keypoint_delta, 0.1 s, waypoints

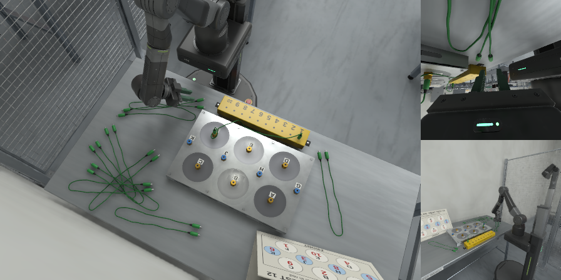R -89 1127 662, 73 65 22, -30 1 95, 25. Base. Camera 1195, 0 93 38, 100 0 0

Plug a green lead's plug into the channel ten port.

R500508501499501500499501500 B500500499
